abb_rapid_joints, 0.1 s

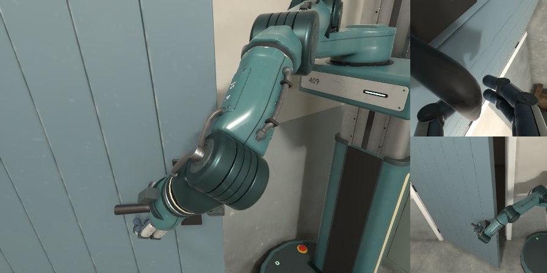R joints 12 -45 88 36 -52 73 -16, 645 55 1003, 32 -69 -65, 40 72 -56, 9, tips 0 -12 122, 10 11 123, -10 11 123. Torso joints 864. Camera 685 402 1296, -39 -82 -43, -89 45 -6
MoveAbsJ [12.2,-44.8,88.5,36.4,-51.8,72.9,-16.4], vmax, fine, tool0;
g_MoveTo 9.3;
Set_thumb [0.0,-12.3,122.0];
Set_index [9.7,11.4,123.0];
Set_middle [-9.7,11.4,123.0];
Set_torso [864.2];

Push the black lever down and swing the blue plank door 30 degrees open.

MoveAbsJ [7.9,-39.9,89.8,33.6,-51.4,73.8,-17.2], vmax, fine, tool0;
g_MoveTo 19.6;
Set_thumb [0.0,-19.8,122.0];
Set_index [9.7,18.9,123.0];
Set_middle [-9.7,18.9,123.0];
